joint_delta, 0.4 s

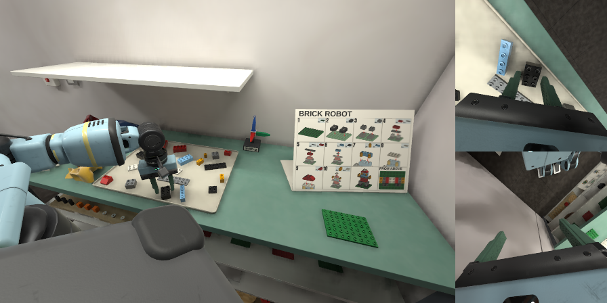R joints 36 126 35 121 -35 102 -134, 271 -311 386, 0 0 -100, 0 100 0, 110. L joints 123 111 -104 121 84 -85 80, 274 546 36, -1 0 -100, -93 36 1, 41. Torso joints 405. Base. Head 50 34. Camera 171 68 489, 53 64 -56, 77 -64 0

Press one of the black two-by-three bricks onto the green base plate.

R498503501499501498500500 L481491469490482547502500 B500500500
